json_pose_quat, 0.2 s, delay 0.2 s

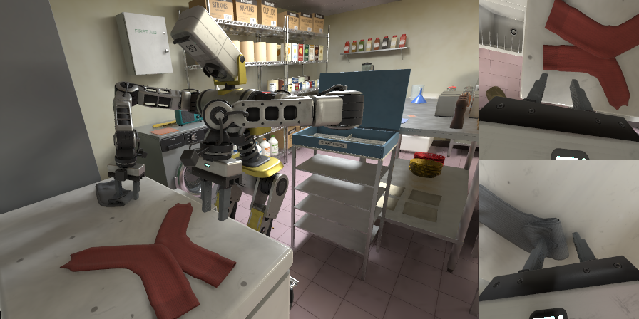R 469 -127 874, 12 -14 -98, -62 76 -19, 52. L 442 349 983, 18 1 -98, 2 -100 -1, 45. Base. Camera 717 722 1266, -66 -67 -34, -70 71 -6
{"right": {"position": [0.469, -0.127, 0.874], "rotation": [0.033, -0.334, 0.938, -0.089], "gripper": 0.052}, "left": {"position": [0.442, 0.349, 0.983], "rotation": [0.004, -0.996, -0.010, -0.088], "gripper": 0.045}, "base": [0.000, 0.000, 0.000]}

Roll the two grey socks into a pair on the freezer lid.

{"right": {"position": [0.469, -0.127, 0.872]}}
